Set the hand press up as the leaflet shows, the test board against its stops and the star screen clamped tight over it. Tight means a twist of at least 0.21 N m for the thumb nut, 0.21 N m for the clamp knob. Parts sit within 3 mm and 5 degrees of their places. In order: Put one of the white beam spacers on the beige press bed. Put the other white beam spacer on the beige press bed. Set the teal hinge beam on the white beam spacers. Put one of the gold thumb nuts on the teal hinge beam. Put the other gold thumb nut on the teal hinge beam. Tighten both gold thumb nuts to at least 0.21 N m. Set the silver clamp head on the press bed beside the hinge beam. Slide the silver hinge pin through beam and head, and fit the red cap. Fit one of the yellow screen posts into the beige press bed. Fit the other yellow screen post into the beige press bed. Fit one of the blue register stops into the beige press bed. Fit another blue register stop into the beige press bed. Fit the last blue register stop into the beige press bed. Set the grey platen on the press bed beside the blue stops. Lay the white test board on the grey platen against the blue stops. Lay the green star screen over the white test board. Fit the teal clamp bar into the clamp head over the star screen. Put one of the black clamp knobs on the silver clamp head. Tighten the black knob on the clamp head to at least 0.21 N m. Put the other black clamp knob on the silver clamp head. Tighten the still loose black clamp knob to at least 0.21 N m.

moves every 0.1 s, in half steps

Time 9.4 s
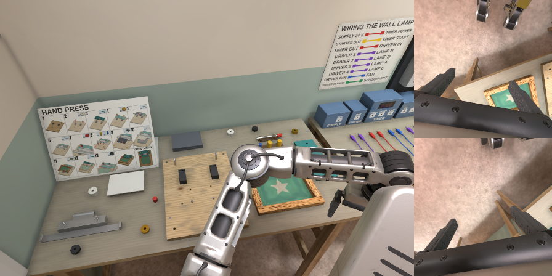C543 R651658307500600501411500546110e659615237 L593655323500600500411500546110e523612338

R500500502 B500500470
B500500479
R498500502 B501500488
R498500504 L498500502 B502500499
B507500511
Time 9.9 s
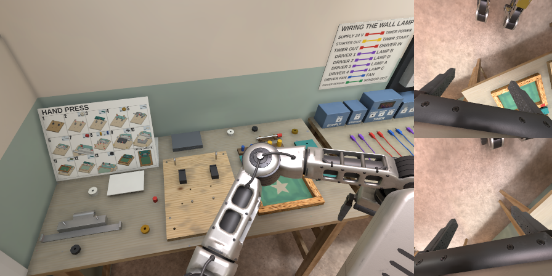C543 R655658302500600500414500551110e659615230 L597655321500600500414500551110e529612340

B515500523
B524501534
B532501545
R500502504 B538502556
L500502502 B544502564
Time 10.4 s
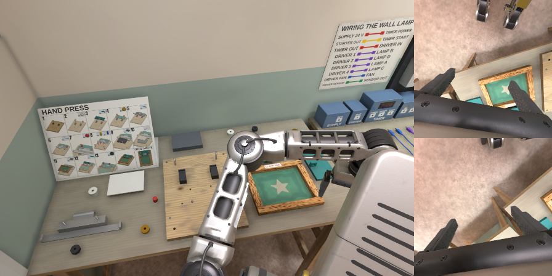C543 R650659336500600500407500536110e665615260 L590655344500600500407500536110e521612350

B548503570
R498500502 L498500502 B551503574
L498500502 B552504576
B552504576
B550504574
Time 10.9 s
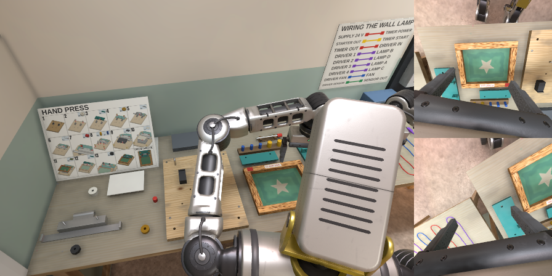C543 R629659390500600500400500508110e665615322 L570656382500600500400500508110e502612368

B547503570
B543503563
B538502555
R502500498 B531501546
B523501535
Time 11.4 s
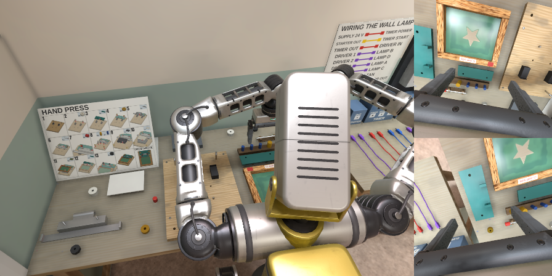C543 R604659426500600500401500487110e653615370 L548656405500600500401500487110e483612377

L502498496 B515501522
R502498498 B507500510
L504500498
hold
L500500500
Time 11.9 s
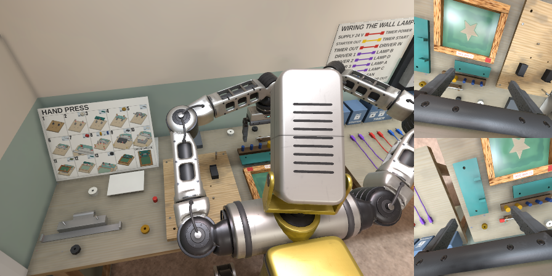C543 R601659430500600500401500484110e650615378 L545656408500600500401500484110e480612379

hold
R500500500
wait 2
R475512513502500500500 L470508496
R449522525506500500500 L436514492
R426532534510500501500 L410520491
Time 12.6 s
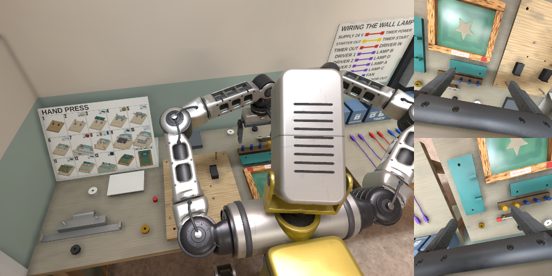C543 R596661433500600502401500484110e647615381 L538657407500600501401500484110e473614378

R418536539514500503460 L400522488500500500460
R414538541514500503460 L397524486500500500460e406516465
R412536541514500503461 L395524486500500500460
R410536541516500503500e436500537 L393522486498500500482
R409536543516500503500e432502534 L392522488498500502500
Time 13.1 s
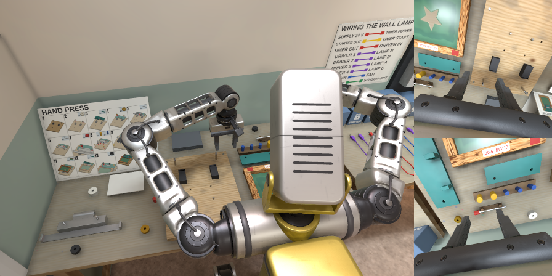C543 R572671444498599515401500484054e631616391 L510663403501600501401501484054e448619368

R409536543516500503500e428508532 L394522488
R411536543516500503500 L395520486
R411536543516500503500 L395520486
R409538543516500503500 L395520486
R411540543516500503500 L395522486
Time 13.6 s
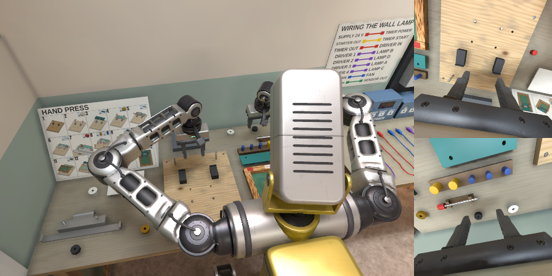C543 R548681455496596528401500484054e610620399 L481669400500600500401500484054e429627351

R412540541516500503500 L394524488e456518429
R416540539516500503500 L394524488
R424540536514500503500 L393522486
R444538529510500503500 L393522486
R467530518506500502500 L392522488
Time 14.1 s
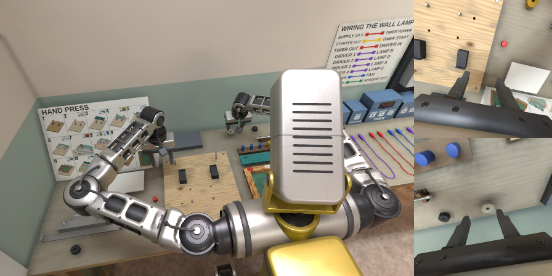C543 R527692465494592539401500484054e588630401 L452676396500600500401500484054e420633333

R485516509504500500500 L392522488
L393524486
L393524486
L395522486
L395522486
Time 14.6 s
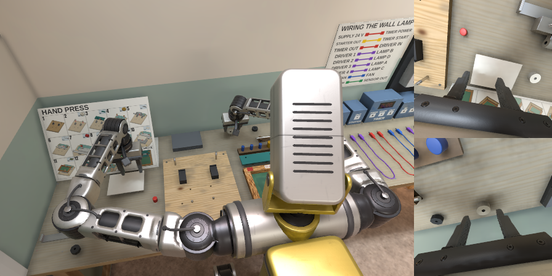C543 R525694466494591540401500484054e586632401 L422682392500600500401500484054e417637321

L394524488
L396526488
L399526486e502498500
L402528489
L410528491
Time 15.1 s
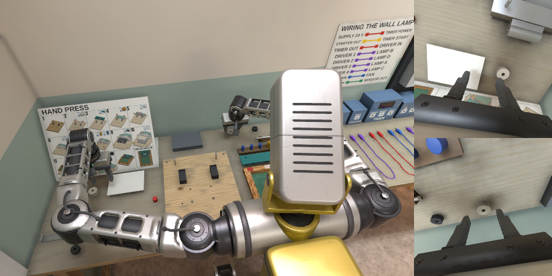C543 R525694466494591540401500484054e586632401 L394689388501600500401501484054e417638320

L432530494
L456526496
L480516499
hold
hold
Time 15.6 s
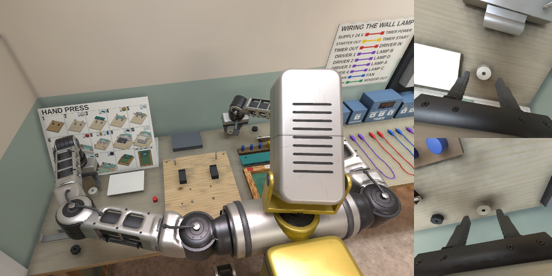C543 R525694466494591540401500484054e586632401 L383695387500600500401500484054e417639323

L500498500
R500504502 L498502500
R498518506 L498516500
R495534510 L498532498
R495538512 L498538498
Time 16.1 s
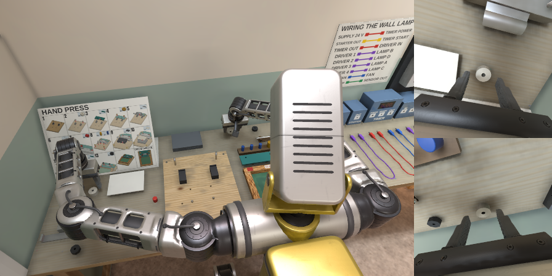C543 R524698467494591540401500484054e584634401 L383698387500600500401500484054e417640323

R497534512 L498536498
R499522510 L500524500
R500512506 L500512500
hold
hold
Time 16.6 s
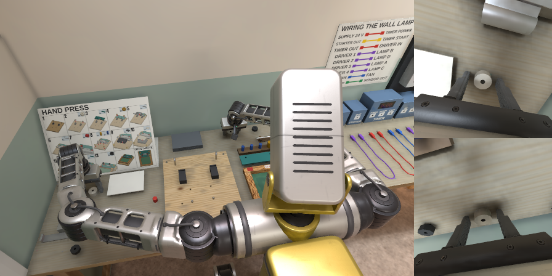C543 R524703469494591540401500484054e581638400 L383704387500600500401500484054e417642324

R500500500500500500469 L500500500500500500469
hold
hold
hold
hold
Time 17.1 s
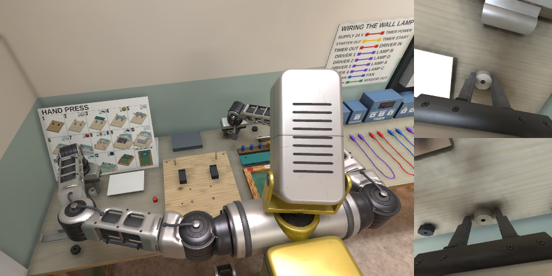C543 R524703469494591540401500484034e581638400 L383704387500600500401500484031e417642324

hold
R500498500 L500498500500500500490
R500488500 L500488500
R498476494 L504476502
R488460469 L531466514
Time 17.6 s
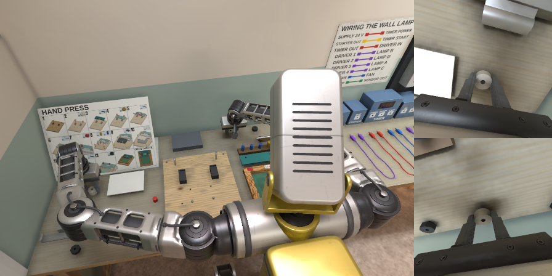C543 R524701468494591540401500484033e582637401 L383701387500600500401500484031e417641323

R475450441 L565462528
R468452418 L588464535
R463460406 L598470537
R460464400e495448488 L600474538e503486514
R456466399 L600476538e505486522
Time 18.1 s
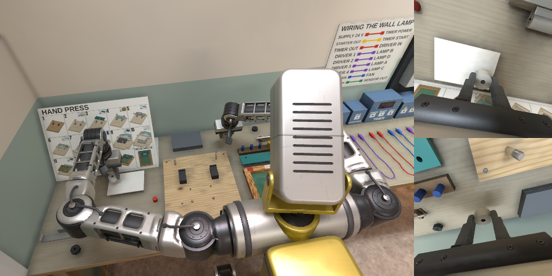C543 R515689447494591541401500484033e585623399 L406692396499600500401499484031e417639325

R455470401 L600476540e508490531
R459476408 L600478540e510490537
R468490426 L600478540e514488543
R479502449 L600482538e517486549
R489506475 L602482536
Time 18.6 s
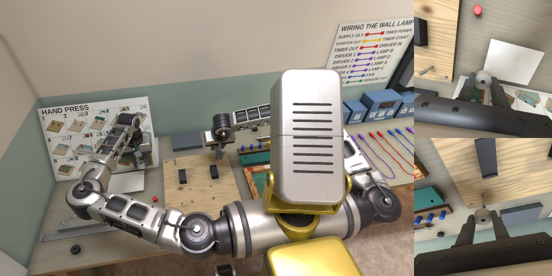C543 R506684425494591540401500484033e579616395 L433686406499600500401500484031e421635336

R496500494 L604478534
L600478534
L592480535
L572484530
L551488521e522486531
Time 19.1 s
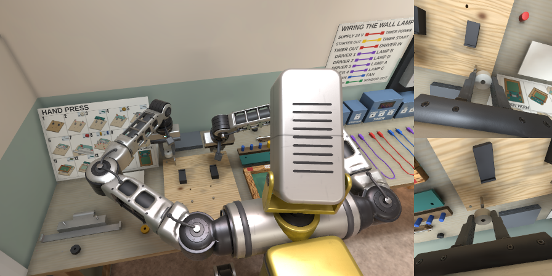C543 R505684424494591540401500484033e578616395 L458681415499600500401499484031e428633351

L526494509
L508498502
hold
hold
R498504500
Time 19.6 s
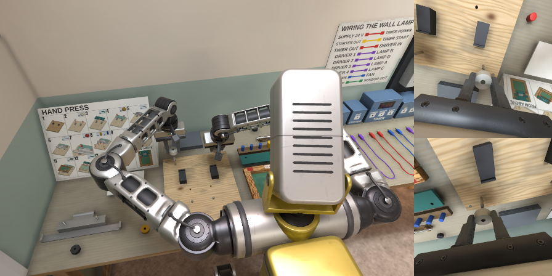C543 R505684424494591540401500484033e578616395 L462680417500600500401500484031e430631353

R496510500498502500500
R496514500
R500512500498500500500
R500514500
R500514500
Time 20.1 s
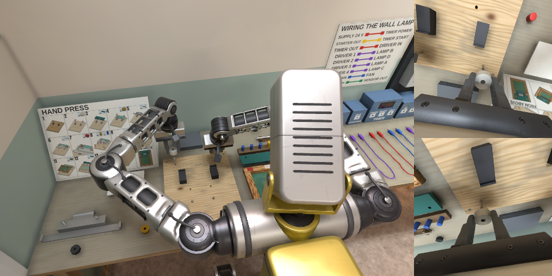C543 R505687424494592539401500485033e578618396 L462680417500600500401500484031e430631353

R500510500
hold
hold
R500506500
R500502500
hold
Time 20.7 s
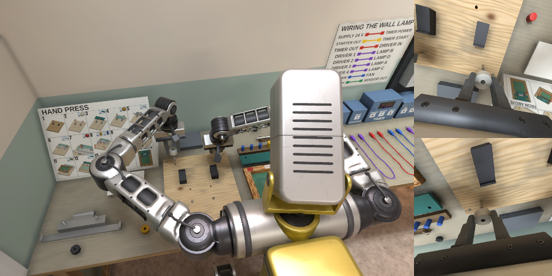C543 R505687424494592539401500485033e577618396 L462680417500600500401500484031e430631353

hold
R500506498
R500510498
R500512498
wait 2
R500506498
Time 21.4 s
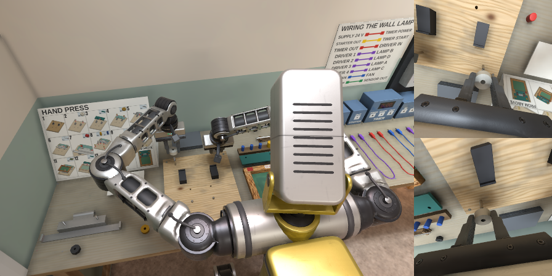C543 R505687424494591540401500485033e578618396 L462680417500600500401500484031e430631353

R500502498
hold
R502502496
R502506498
R500512498
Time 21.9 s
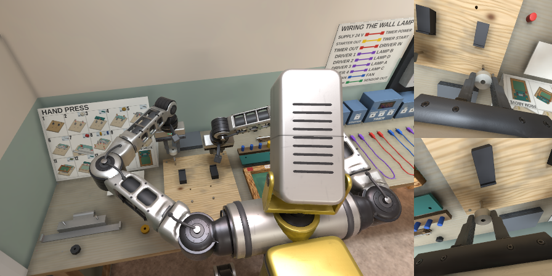C543 R505687424494592539401500485033e578618396 L462680417500600500401500484031e430631353

hold
hold
R500506500
R500502502
hold
R498504502
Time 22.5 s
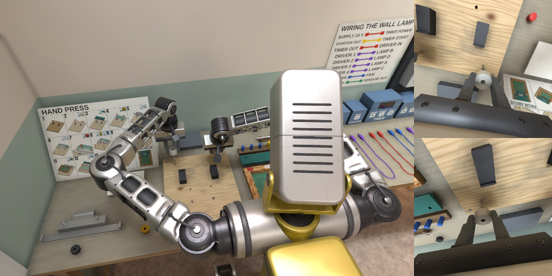C543 R505687424494592539401500485033e578618396 L462680417500600500401500484031e430631353

hold
R500504500
R502506500
hold
R504506500
R504506502
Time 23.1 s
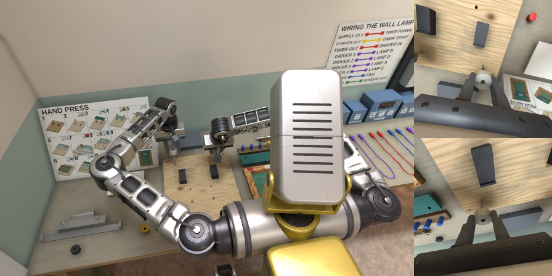C543 R505687424493592539401499485033e578618396 L462680417500600500401500484031e430631353

R502508502
hold
R500508504500500500500
hold
R500510502
R500510500
R500512500
R502516500
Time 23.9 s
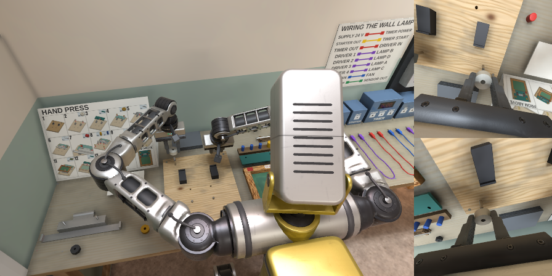C543 R505687424493591540401499485033e578618396 L462680417500600500401500484031e430631353

hold
hold
R502508500
R502502500
hold
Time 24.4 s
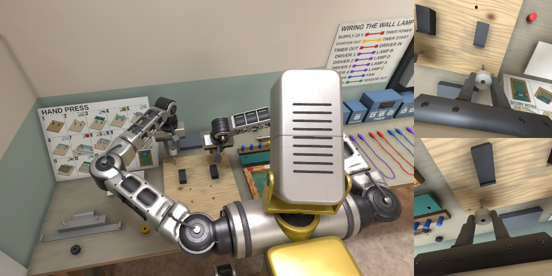C543 R505687424493592540401499484032e578618396 L462680417500600500401500484031e430631353

R502502498
R502508498
R502514498
R502516498
hold
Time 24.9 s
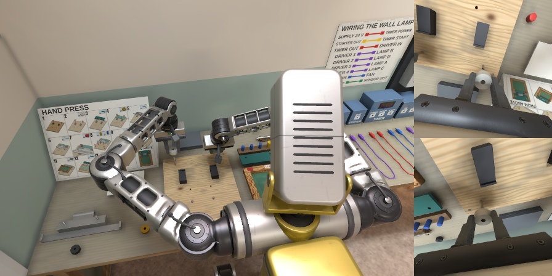C543 R505687424493591540401499485033e578618396 L462680416500600500401500484031e430631353

hold
hold
R500506500488500497500
R500500502482500497500
R498500502488500497500
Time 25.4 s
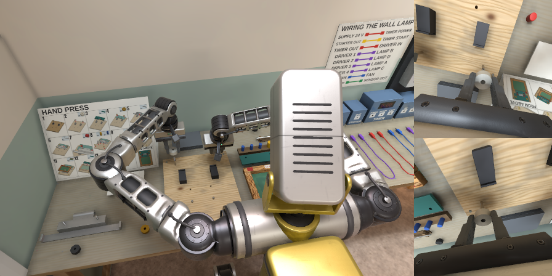C543 R505688424494594534401499485032e578619396 L462680417500600500401500484031e430631353

R498502502
R498506500
R498512500
R498514500
hold
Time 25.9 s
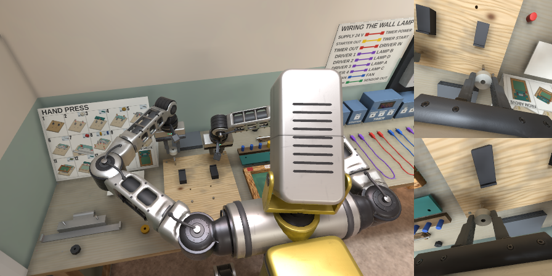C543 R505690424495594533401500485032e577621396 L462680417500600500401500484031e430631353

hold
hold
R498514498 L500512500
R498530496 L498522500502502500500
R498540496 L498522500
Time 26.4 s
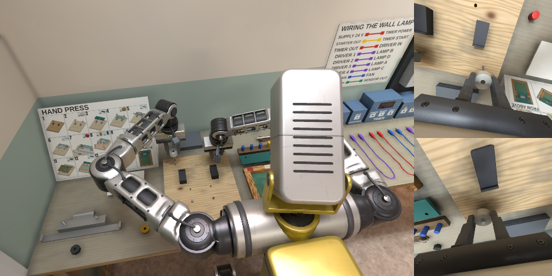C543 R505694424495594533401500485032e577622397 L462683417500600501401500485031e429632353

R496538496 L498516500
R496526496 L500510500
R498516496498498502515
hold
R498504496498500500500
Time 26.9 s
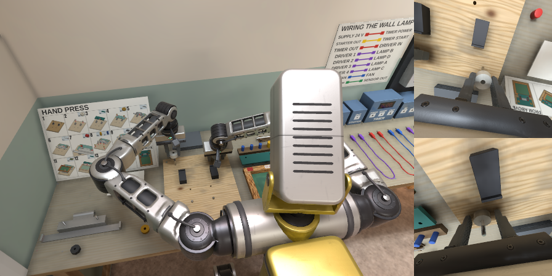C543 R504699424494594533401499484047e576625397 L462685417500600501401500485031e429633352

R500500502
R500496502
R500474500
R502450500
R510442501498510500500
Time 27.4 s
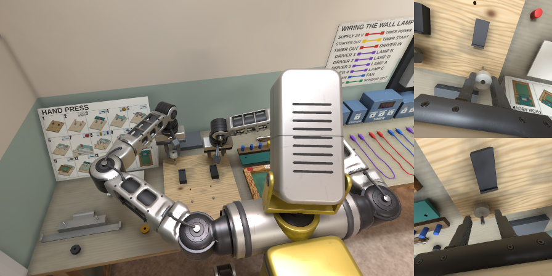C543 R505691424495595532401500486047e577623397 L462685417500600501401500485031e429633352

R520448501496520500500
R528460500492528500500
R534470498492534500540
R538480496492536500540
R540486494492536502540
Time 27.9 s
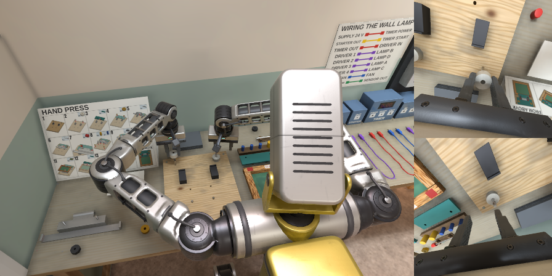C543 R513682423503597526401499515047e581617396 L462685417500600501401500485031e429633352

R542488496490536501540e526484501
R544490496490536501540
R544492494492536502519
R544496494492536504500
R544498494492536504500
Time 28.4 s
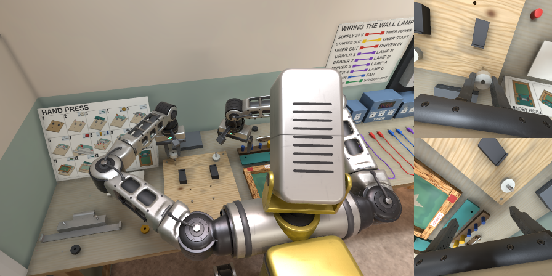C543 R526680422508598516412499547106e590614397 L462685417500600501401500485031e429633352

R544502494492536504500
R542502496492536504500
R542502498494536506500
R542502496494536506500
R542502496494536506500
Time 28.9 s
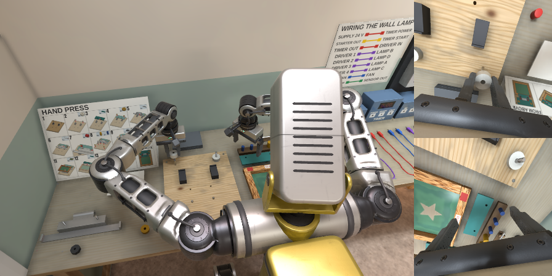C543 R538681421507600507433500575106e601614398 L462685417500600501401500485031e429633352

R542504496494536506500
R542504494496536508500
R540504494496536508500
R540504496496536508500e545496490
R538504496496536508500
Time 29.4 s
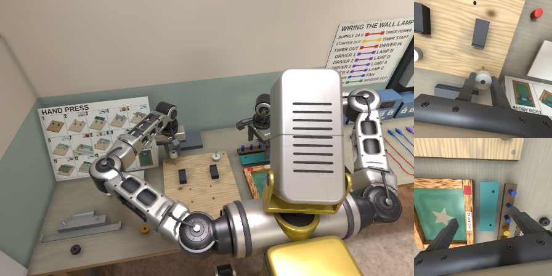C543 R549682420501600501463499593106e614614396 L462685417500600501401500485031e429633352

R540502496496536508500
R540502498498536508500
R542504498498536508500
R542506498500536508500
R540506498500536508500
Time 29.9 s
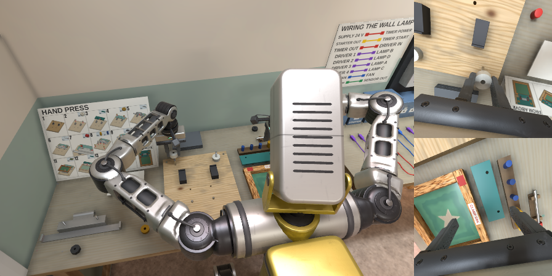C543 R560683419493600500497499600106e628615392 L462685417500600501401500485031e429633352

R540506500500534508500
R544504500500534508500
R544504498502536508500
R542502498502536508500e548502469
R542502498502536508500e544502468
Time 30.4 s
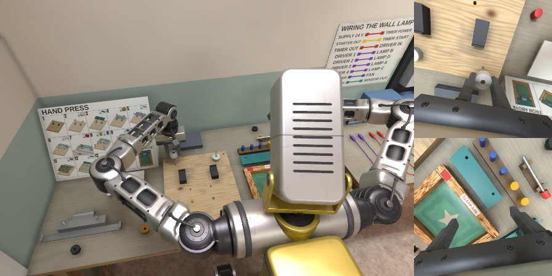C543 R572684419485599505530500595106e642616385 L462685417500600501401500485031e429633352

R542502500504536508500
R542506500504536508500
R542506500504536506500
R542506502504536506500
R540504502504536506500
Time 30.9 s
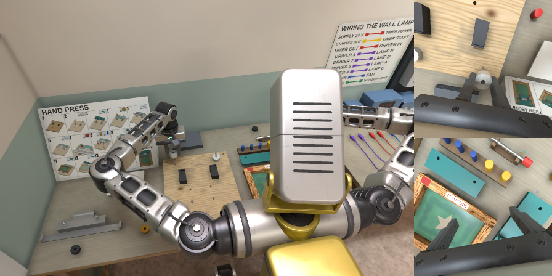C543 R583686419482597514561500579106e654620376 L462685417500600501401500485031e429633352

R542506502506536506500
R544506504506536506500
R544506502506536506500
R544506500506536504500
R544506502508536502500
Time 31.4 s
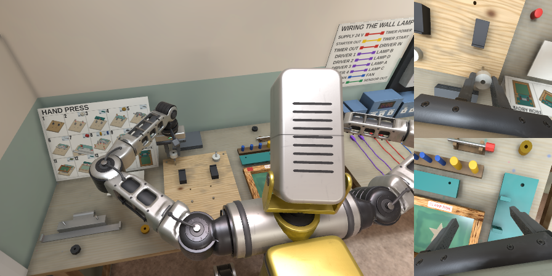C543 R595687419483595526584500554106e663626366 L462685417500600501401500485031e429633352

R544508502508536502500
R544508500508534504500
R544508498508534504500
R544510498508534502500
R542512500506532500500
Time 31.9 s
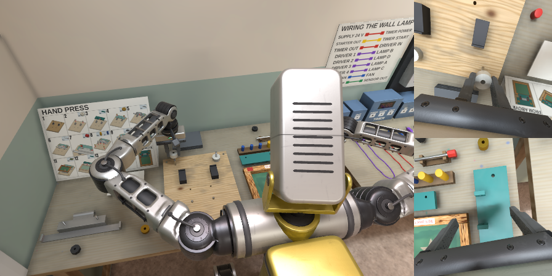C543 R607690419490592537597500524106e669633356 L462685417500600501401500485031e429633352

R538514502504524500500
R530516502504514500500
R518512499
hold
hold
hold
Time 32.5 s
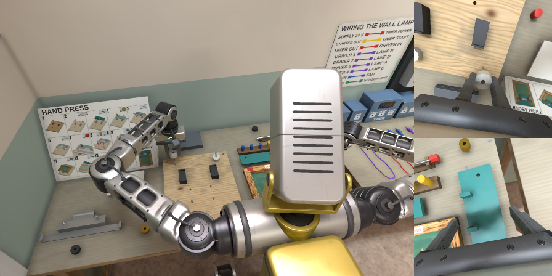C543 R612692419494591540599500515106e671637351 L462685417500600501401500485031e429633352

L500508498
L500514498498500498500
L500516500
L500512502
L500514500
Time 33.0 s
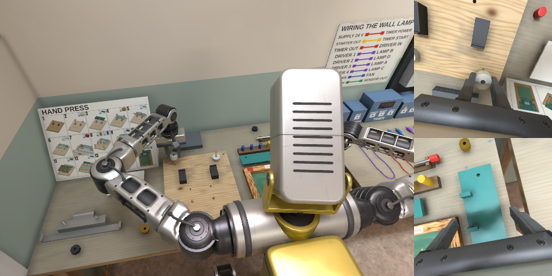C543 R612692419494591540599500515106e671637351 L462688417501600500401501485031e429634352

L500514500
L500510500
hold
hold
hold
R498522508 L500516500
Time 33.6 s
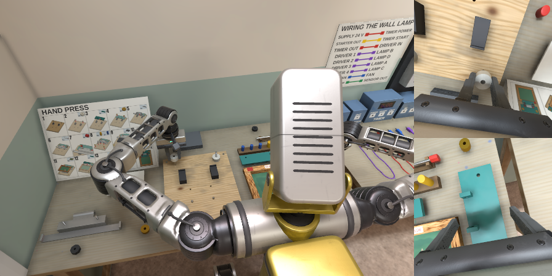C543 R612692419494591540599500515106e671637351 L462690417501600500401501485031e429635353

R493542516 L500534500
R493548518e491502526 L498542500
R497542516e493510522 L498538500
R499528510 L498526500
R500512506500500500500 L500512500
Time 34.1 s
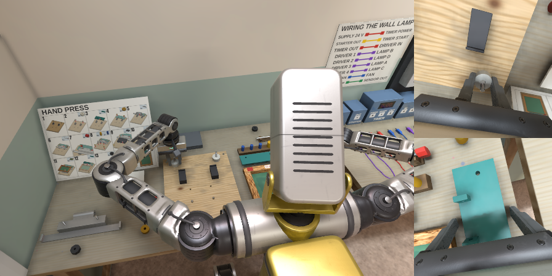C543 R611703423494591540599500515106e669637357 L462699417501600500401501485031e429639353

L500504500
L500502500
R500500500500500500472 L500500500500500500516
hold
hold
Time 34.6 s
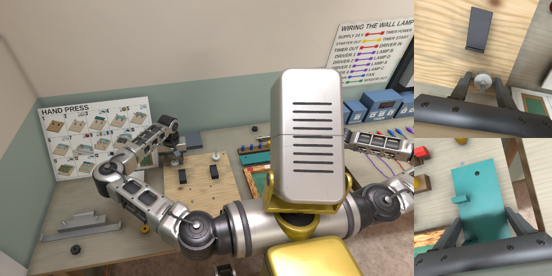C543 R611703424494592540599500515088e669637357 L461699417501600500401501485047e429639353

hold
R500498500 L500496500
R500488500 L500474500
R498472500500498500500 L498452494
R492440500502492500500 L490452461500498500500
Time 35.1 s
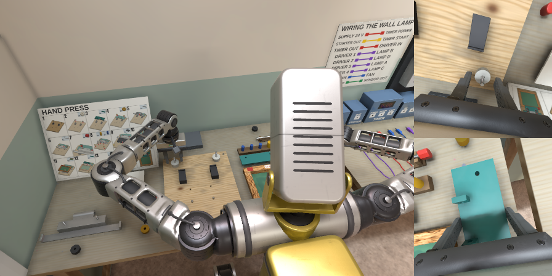C543 R611700424494592539599500516089e669637357 L461692415501600500401501485047e428637352

R480414499502484500500 L480466427500496500500
R456410500502474500500 L473478406500496500500
R432420502502468500500 L470488396500494500500
R414438501502466500500 L468494390500494500500
R404454497502464500500 L468496388500494500500
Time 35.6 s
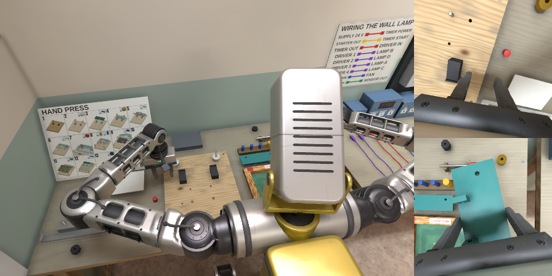C543 R595680423484592536591500542089e665631363 L454688389500600501402500480047e418637329

R400468496500464500500e455458560 L468496390498494500500
R398478496500464500500e447460561 L470498394498494500500
R394488496502464502500e445470559 L470500394498496500500
R394498494502464502500e439478559 L472506392498496500500
R394502492500464502500e433484558 L472516396498494498500e525526377
